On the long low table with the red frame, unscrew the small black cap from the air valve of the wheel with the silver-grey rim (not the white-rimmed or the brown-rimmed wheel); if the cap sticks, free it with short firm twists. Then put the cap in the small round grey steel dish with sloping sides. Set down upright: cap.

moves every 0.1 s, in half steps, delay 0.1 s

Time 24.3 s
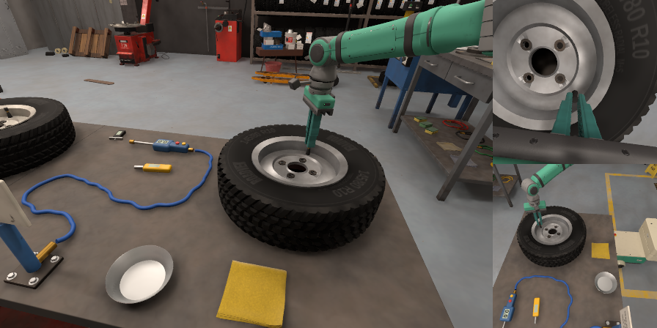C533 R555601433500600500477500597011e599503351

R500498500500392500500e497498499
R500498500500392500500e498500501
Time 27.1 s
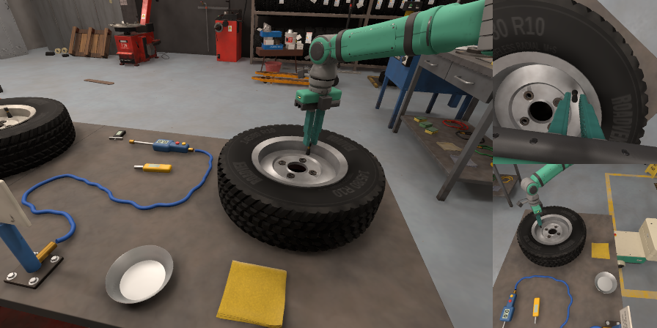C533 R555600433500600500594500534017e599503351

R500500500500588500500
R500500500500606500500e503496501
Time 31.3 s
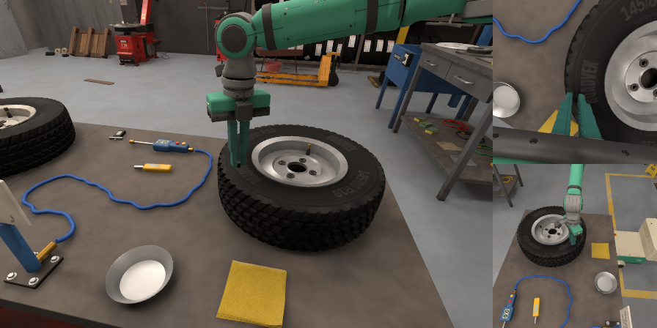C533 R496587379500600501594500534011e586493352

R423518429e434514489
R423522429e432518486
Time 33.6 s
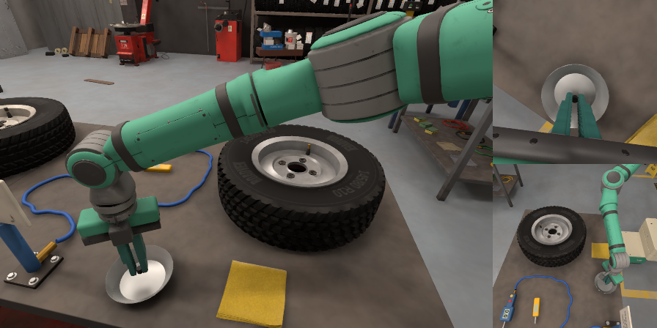C533 R445627334500600500594500534011e534519327

R500518500
R500510500e495500496
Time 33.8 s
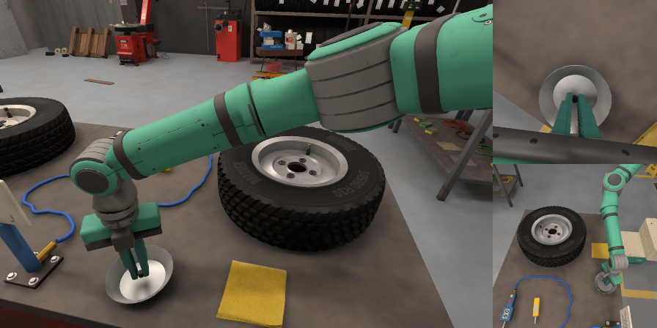C533 R445631334500600500594500534011e534521325

R500506500e496496498
R500504500
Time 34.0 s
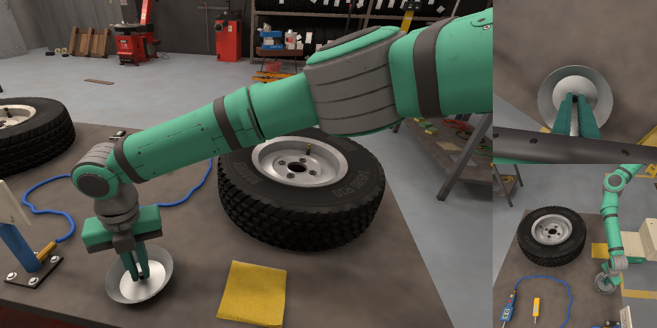C533 R445632334500600500594500534011e533521325

hold
hold
R500502500500500500517
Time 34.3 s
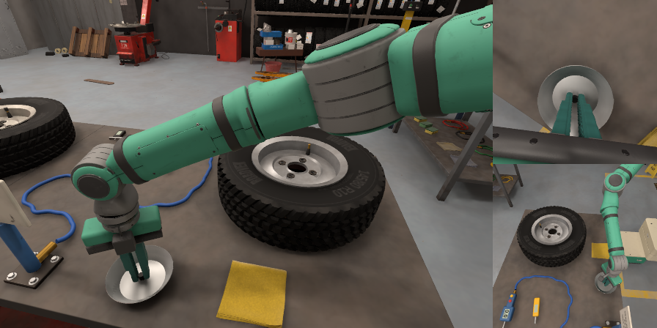C533 R445632334500600500594500534011e533521325

hold
hold
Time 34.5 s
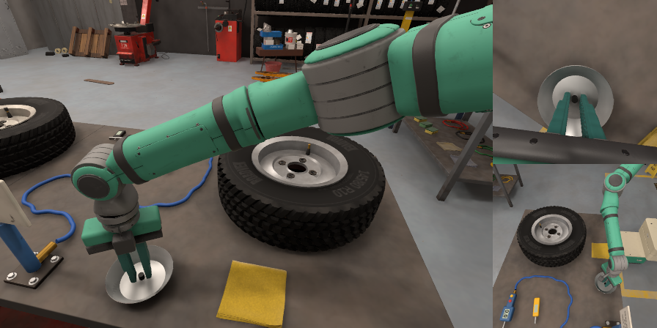C533 R445632334500600500594500534029e533521325

hold
R500490500
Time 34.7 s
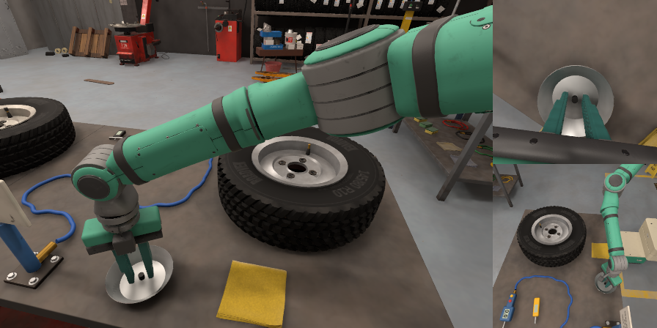C533 R445632334500600500594500534028e533521324

R501474502
R501452502500500500512
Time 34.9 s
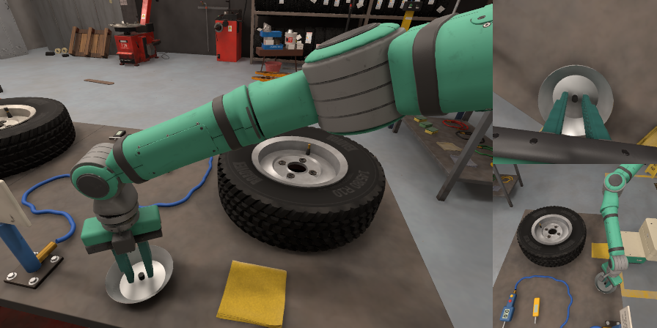C533 R445631334500600500594500534028e533520325

R500428500
R500414500500500500519e515450530
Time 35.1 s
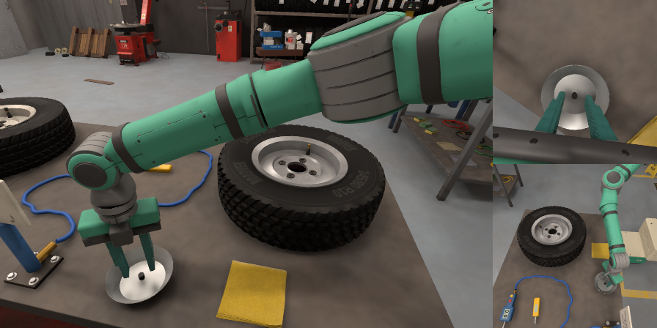C533 R445625334500600500594500534040e535518327

R501410502e512446530
R500424500497500499510e509456520
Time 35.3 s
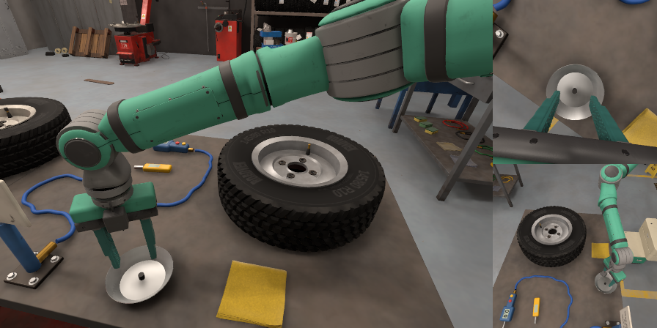C533 R445615334499600501594500534060e537512331

R502448499
R500472500
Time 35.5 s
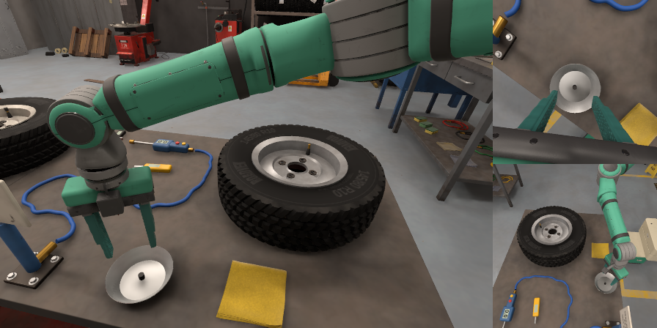C533 R445607334499600500594501534070e538507333

hold
hold
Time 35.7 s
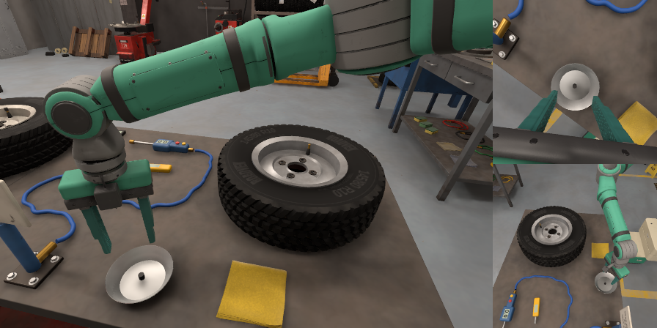C533 R445605334500600500594500534070e538506334

hold
hold
hold
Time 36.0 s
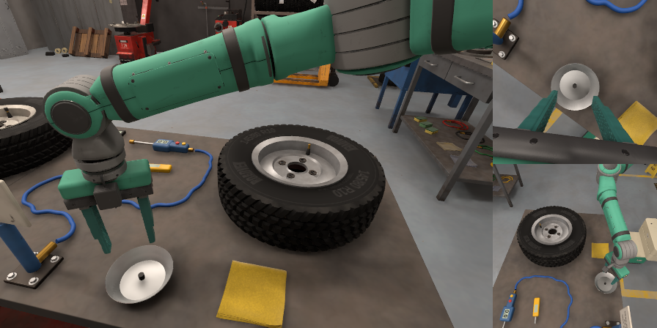C533 R445605334500600500594500534070e538506334

hold
R502498499
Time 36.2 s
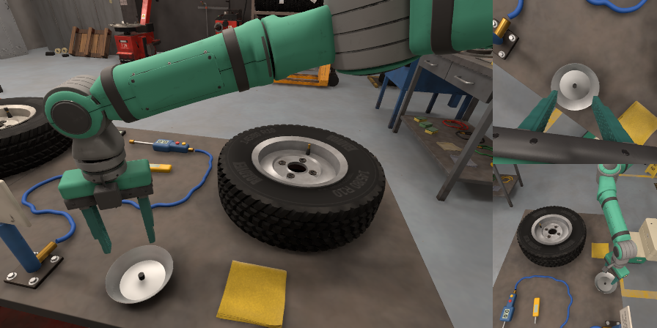C533 R445605334500600500594500534070e538506334

hold
hold
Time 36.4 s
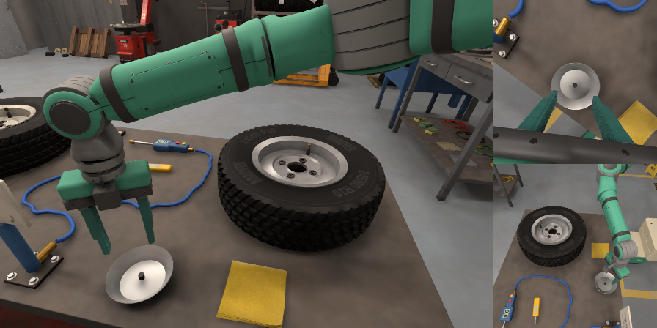C533 R445605333500600500594500534070e538506334

R501500502
hold
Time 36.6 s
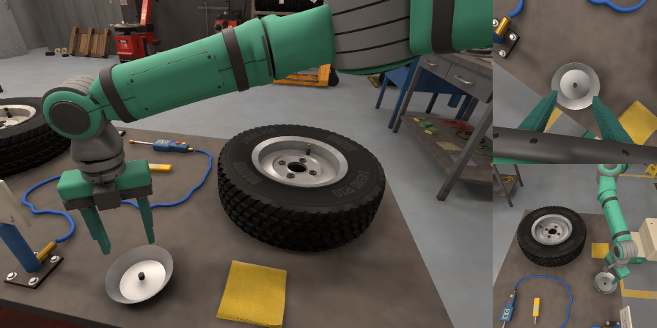C533 R445605334500600500594500534070e538505334

hold
hold
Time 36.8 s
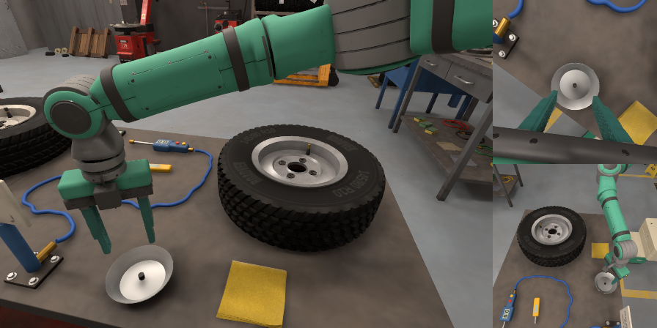C533 R445605334500600500594500534070e538505334

R500500500
R499500498
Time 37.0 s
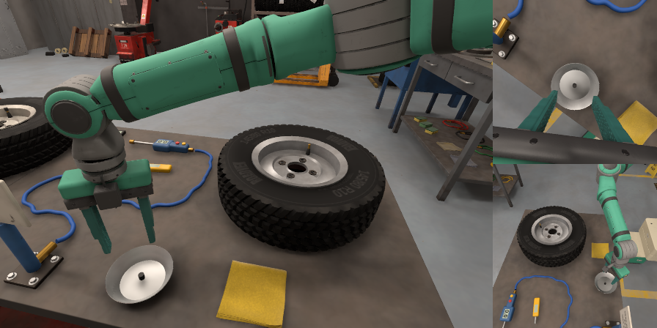C533 R446605334500600500594500534070e538506334

hold
hold
hold
R500500500
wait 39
R500498500
hold
R501500502
hold
R501500502
hold
hold
R498500497
hold
hold
hold
R500498500
hold
hold
hold
hold
hold
hold
hold
hold
hold
hold
hold
R500500500
hold
R500500500
hold
hold
hold
hold
hold
hold
hold
hold
hold
hold
hold
hold
hold
hold
hold
hold
hold
hold
hold
hold
hold
hold
hold
hold
hold
hold
hold
R500500500
hold
hold
hold
hold
hold
hold
hold
hold
hold
hold
R500500500
hold
hold
hold
hold
hold
hold
hold
hold
hold
hold
hold
hold
hold
hold
hold
hold
hold
hold
hold
hold
hold
hold
R500498500
done
